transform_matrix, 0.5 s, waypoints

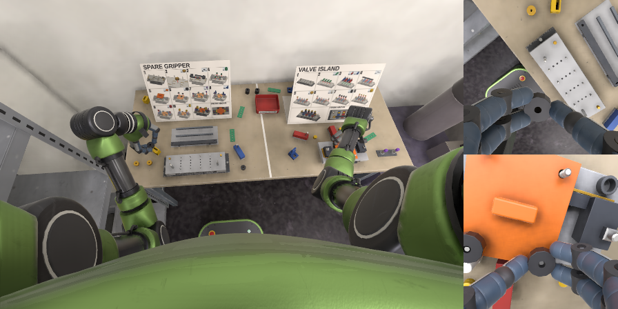R 504 -553 92, -4 10 -99, -34 93 11, 18, tips 0 -19 146, 12 17 146, -12 16 147. L 428 258 322, 0 0 -100, 75 -66 0, 14, tips 0 16 145, 12 -15 147, -12 -15 146. Base. Head -4 67. Camera 92 -5 965, 39 -3 -92, -7 -100 0
right matrix: -0.938 -0.345 -0.039 0.504 -0.347 0.932 0.102 -0.553 0.001 0.110 -0.994 0.092; gripper: 0.018; thumb: 0.000 -0.019 0.146; index: 0.012 0.017 0.146; middle: -0.012 0.016 0.147
left matrix: 0.661 0.751 -0.001 0.428 0.751 -0.661 -0.001 0.258 -0.001 0.000 -1.000 0.322; gripper: 0.014; thumb: 0.000 0.016 0.145; index: 0.012 -0.015 0.147; middle: -0.012 -0.015 0.146
base: 0.000 0.000 0.000
head: -0.072 1.164

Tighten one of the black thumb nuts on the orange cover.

right matrix: -0.651 0.755 0.080 0.503 0.759 0.647 0.074 -0.554 0.004 0.110 -0.994 0.091; gripper: 0.000; thumb: 0.000 -0.002 0.138; index: 0.012 0.004 0.141; middle: -0.012 0.003 0.141
left matrix: 0.661 0.751 -0.001 0.428 0.751 -0.661 -0.002 0.258 -0.002 0.000 -1.000 0.322; gripper: 0.000; thumb: 0.000 0.005 0.141; index: 0.012 -0.004 0.143; middle: -0.012 -0.007 0.143
